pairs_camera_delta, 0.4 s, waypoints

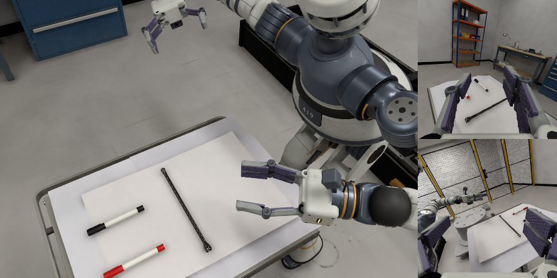R -71 -242 852, 23 76 -60, -93 36 10, 120. L 69 85 629, -98 -11 15, 17 -84 52, 58. Camera 1512, -1 -67 -74

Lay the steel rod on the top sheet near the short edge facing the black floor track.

R: position x=+0 y=+0 z=+0 rotation rx=+0.0 ry=+0.0 rz=+0.0 | L: position x=-49 y=+4 z=+53 rotation rx=-7.9 ry=+7.5 rz=-2.1 grip=-38
